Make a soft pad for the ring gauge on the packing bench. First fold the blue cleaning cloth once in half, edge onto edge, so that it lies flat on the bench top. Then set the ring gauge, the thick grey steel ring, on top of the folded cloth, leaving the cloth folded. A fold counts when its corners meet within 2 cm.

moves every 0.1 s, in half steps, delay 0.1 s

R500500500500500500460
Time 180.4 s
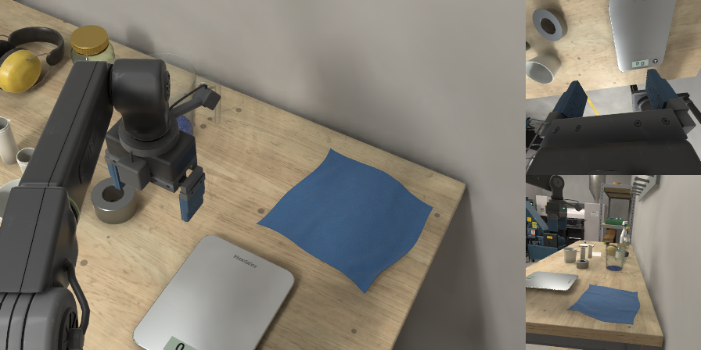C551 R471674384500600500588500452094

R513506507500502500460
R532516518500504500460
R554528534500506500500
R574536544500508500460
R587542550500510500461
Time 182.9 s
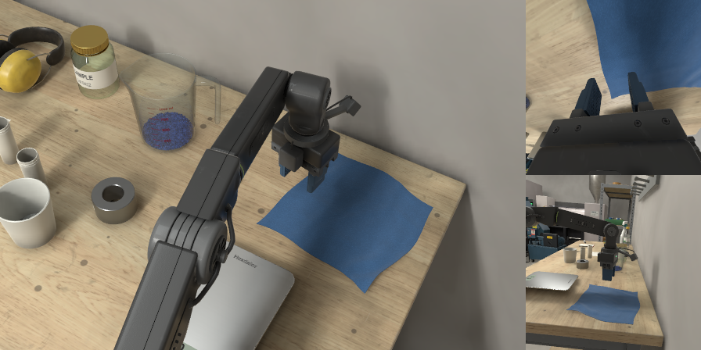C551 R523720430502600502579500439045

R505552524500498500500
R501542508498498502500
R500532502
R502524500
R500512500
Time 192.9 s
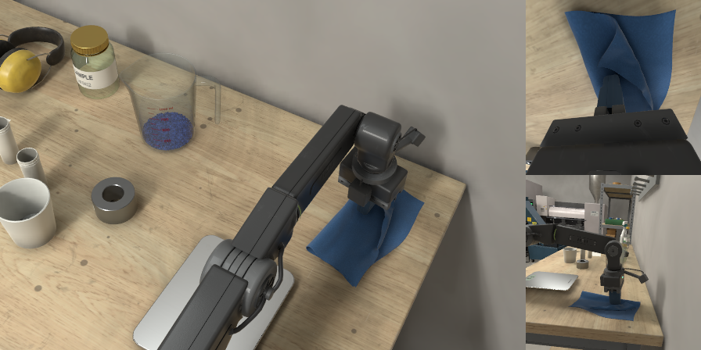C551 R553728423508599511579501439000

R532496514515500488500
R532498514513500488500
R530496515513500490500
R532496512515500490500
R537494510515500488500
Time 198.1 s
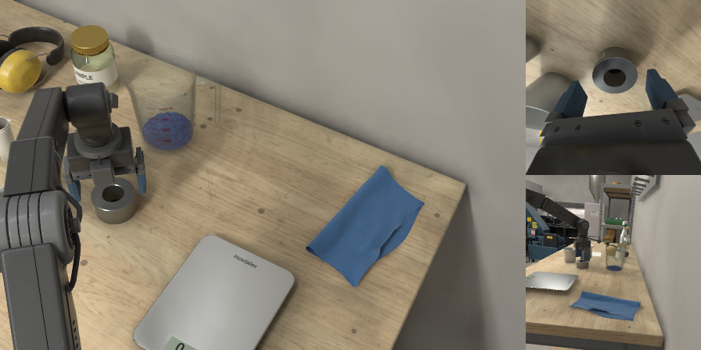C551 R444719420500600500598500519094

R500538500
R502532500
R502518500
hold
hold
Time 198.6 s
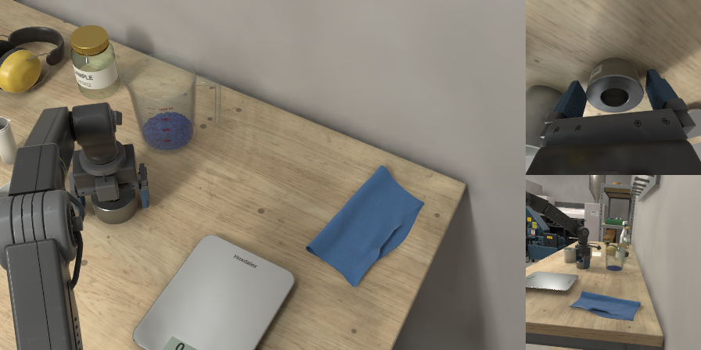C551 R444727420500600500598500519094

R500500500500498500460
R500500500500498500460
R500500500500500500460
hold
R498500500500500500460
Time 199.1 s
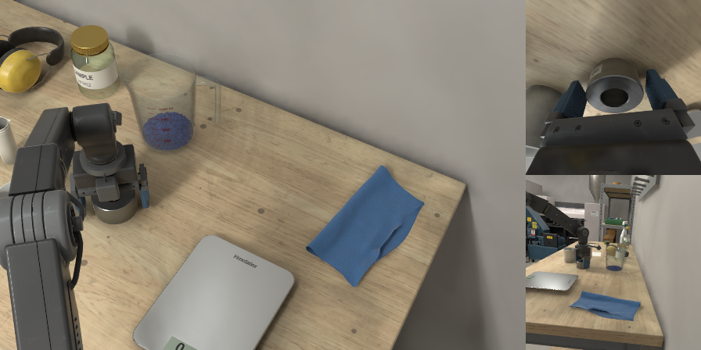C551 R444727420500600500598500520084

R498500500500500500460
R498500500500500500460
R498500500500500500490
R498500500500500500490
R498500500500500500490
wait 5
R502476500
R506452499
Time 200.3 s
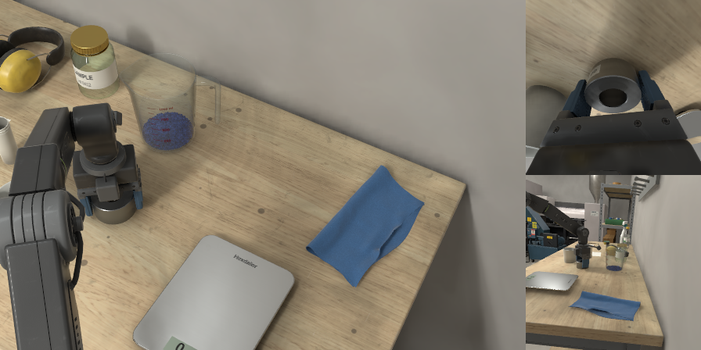C551 R444726419500600499598500519072

R518424502
R532412500502502500500
R550428498502510500500
R566456496500518500500
R588482494500524500500
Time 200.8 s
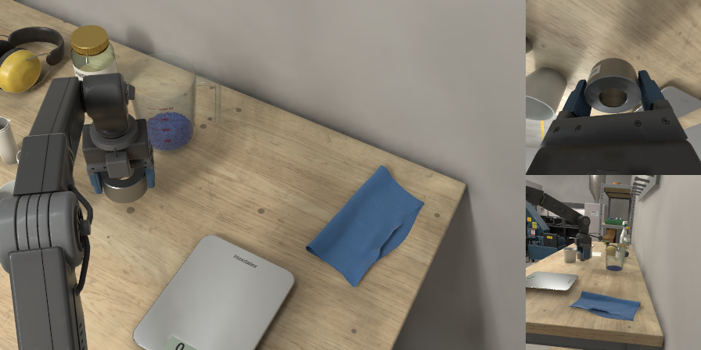C551 R455710419500600500599500513072

R602492494500526500500
R608496493500526500500
R608496491500526500500
R608496491500526500500
R610498493500526500500
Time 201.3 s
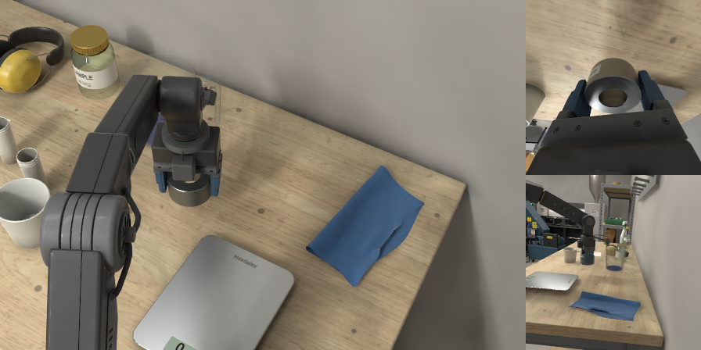C551 R483710416500600500599500488072

R610496493500526498500
R608496491500526498500
R608496493500526500500
R608496493500526500500
R608496491502526500500
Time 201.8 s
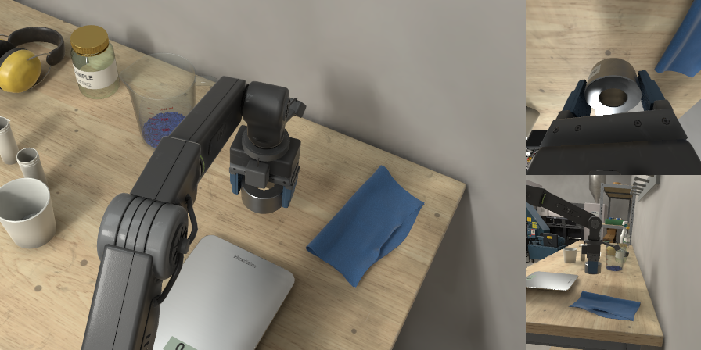C551 R513711414500600499593500464072

R608496491502526498500
R610496493500526498500
R606498493500526500500
R590502493500524500500
R570508496500518500500
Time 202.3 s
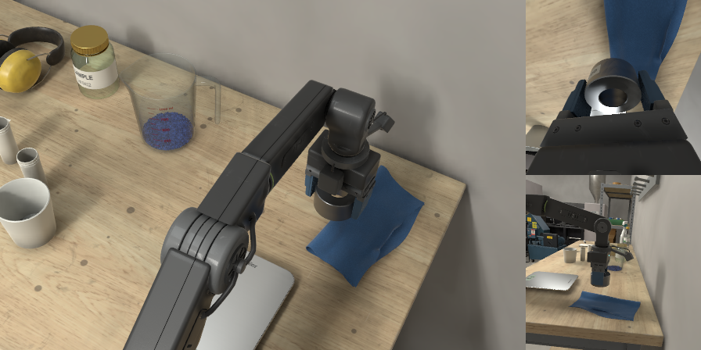C551 R540712412500600499582500443072

R548526498502510500500
R530544498
R516546500
R508538501500500498500
R504526500
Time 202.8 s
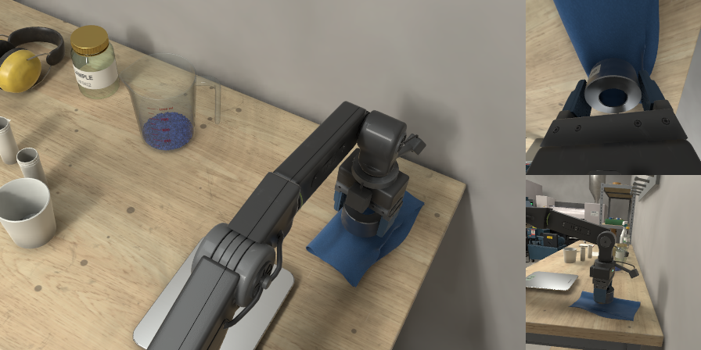C551 R549723411500600500579500439072

R500520500
R500508500
hold
hold
R498500500500500500522
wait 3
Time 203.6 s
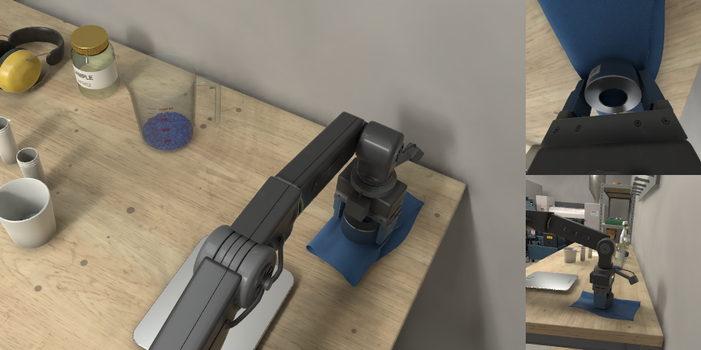C551 R549727411500600500579500439072

R500500500
hold
hold
hold
R500498500
R498486498
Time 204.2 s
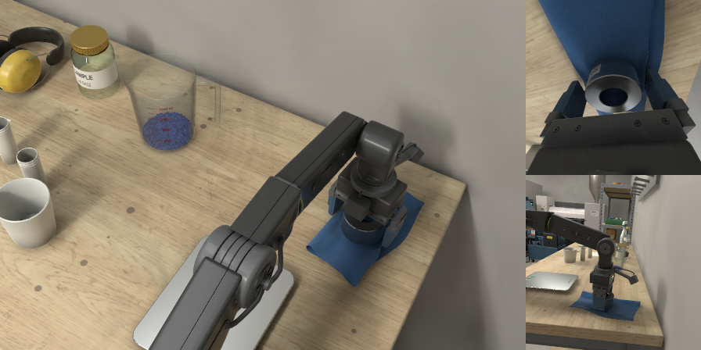C551 R549726411500600500579500439094

R498466496
R493444493
R488430485
R478426470
R469426455
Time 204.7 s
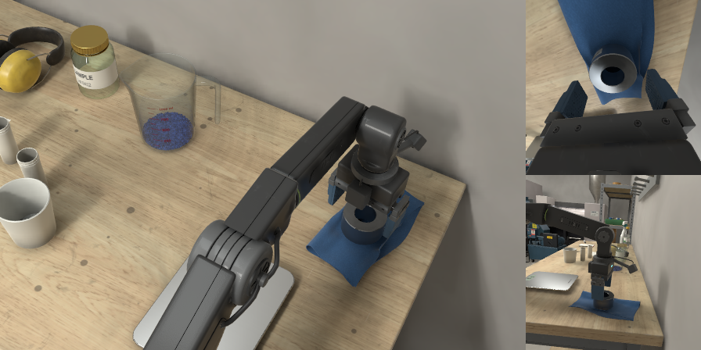C551 R547713409500600500579500439094

R463430446
R461436444
R466448452
R474462465
R485480480
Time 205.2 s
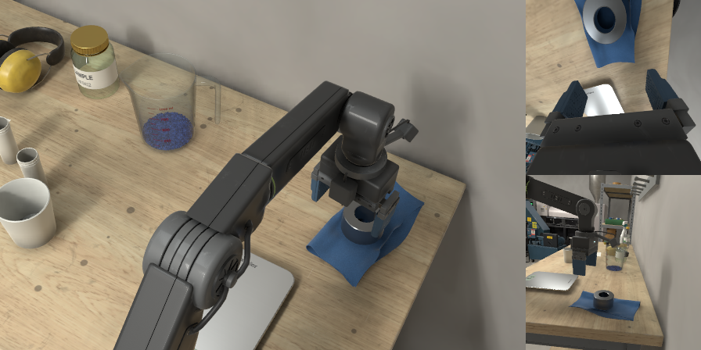C551 R537697396500600500579500439094

hold
hold
hold
hold
hold
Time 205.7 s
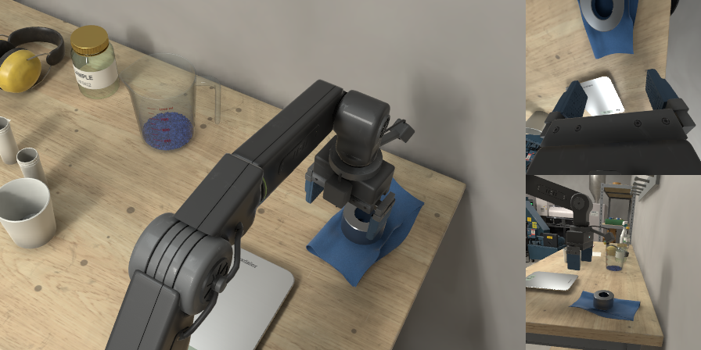C551 R536695394500600500579500439094

hold
hold
hold
hold
hold
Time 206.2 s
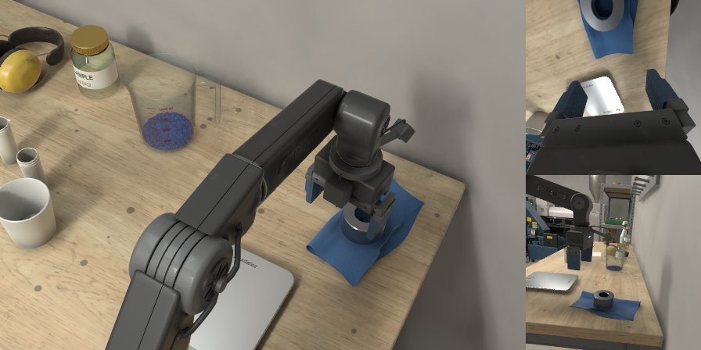C551 R536695394500600500579500439094

done
